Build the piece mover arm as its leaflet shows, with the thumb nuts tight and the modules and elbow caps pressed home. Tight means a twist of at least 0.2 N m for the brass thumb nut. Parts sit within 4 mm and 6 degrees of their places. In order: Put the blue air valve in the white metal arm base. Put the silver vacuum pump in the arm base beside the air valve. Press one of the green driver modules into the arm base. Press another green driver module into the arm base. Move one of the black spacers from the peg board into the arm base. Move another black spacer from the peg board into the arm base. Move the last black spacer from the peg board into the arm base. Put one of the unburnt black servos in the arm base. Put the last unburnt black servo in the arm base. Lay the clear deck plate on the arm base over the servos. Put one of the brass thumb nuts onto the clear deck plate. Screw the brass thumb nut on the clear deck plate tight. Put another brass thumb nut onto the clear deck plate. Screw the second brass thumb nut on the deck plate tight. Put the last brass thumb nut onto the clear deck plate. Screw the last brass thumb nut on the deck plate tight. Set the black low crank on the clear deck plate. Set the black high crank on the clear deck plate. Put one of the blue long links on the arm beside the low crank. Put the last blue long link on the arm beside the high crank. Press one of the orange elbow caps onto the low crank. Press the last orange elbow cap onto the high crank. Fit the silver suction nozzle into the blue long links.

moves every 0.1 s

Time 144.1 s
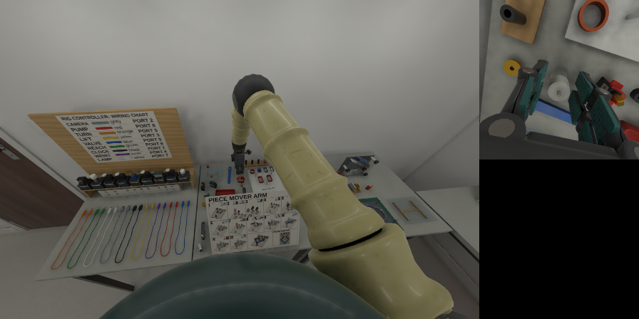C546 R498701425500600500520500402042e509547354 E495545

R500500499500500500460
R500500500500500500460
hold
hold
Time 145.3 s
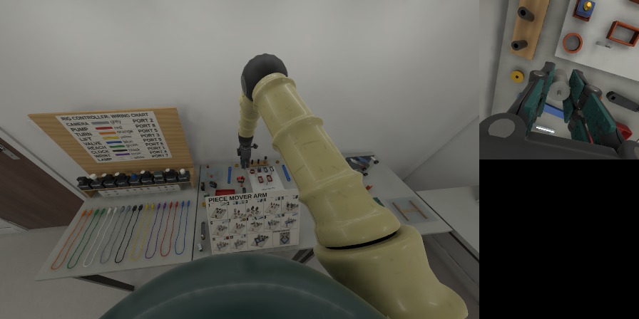C546 R507689426500600500520500402023e515535353 E495545

R534500501
R527505500
R519510499
R510513500
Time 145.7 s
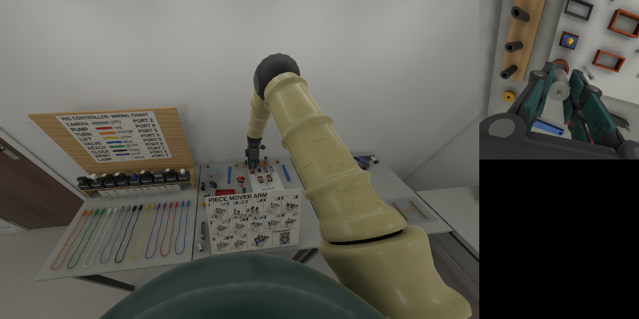C546 R519691426500600500520500402023e523535356 E495545

R503511500
R500506500
hold
hold
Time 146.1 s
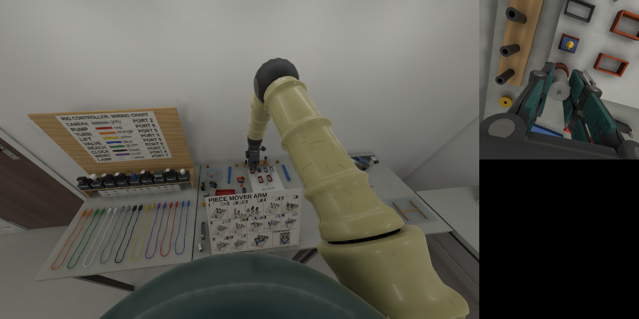C546 R520694426500600500520500402023e524538357 E495545

hold
hold
R500500500
R500501500
R501502500
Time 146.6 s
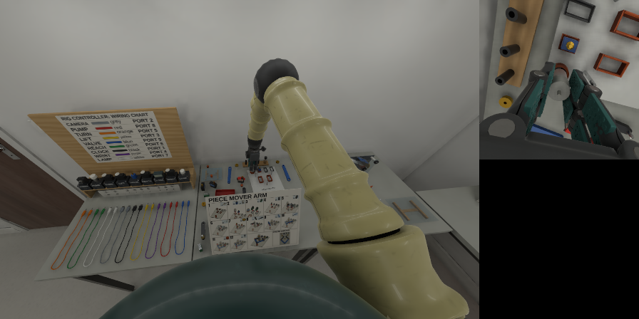C546 R520695426500600500520500402023e524538357 E495545

R501502501
R501503501
R500503500
R500499500
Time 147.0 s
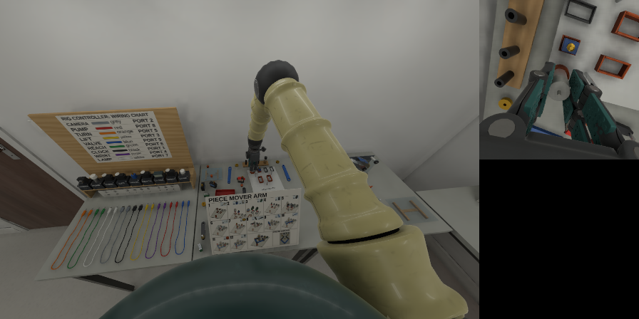C546 R521696426500600500520500402023e524539357 E495545

R500499500
hold
hold
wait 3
R500500499
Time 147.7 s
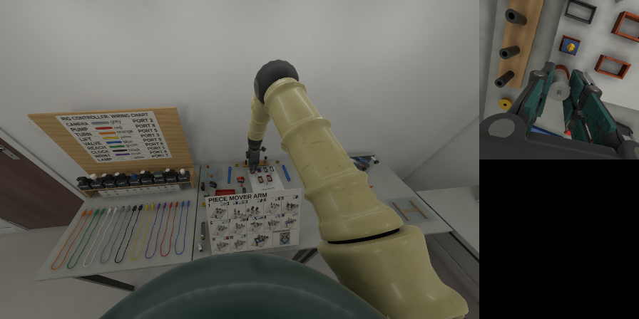C546 R521695426500600500520500402023e524539357 E495545

hold
R500501499
R500503499
R500505499
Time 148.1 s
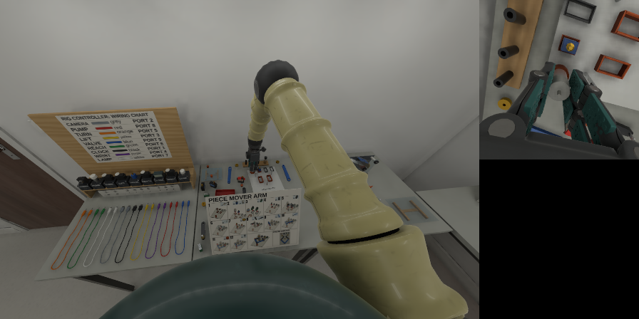C546 R521696426500600500520500402023e524540357 E495545

R501505500
R501504500
R501504500
R501503500500500500500
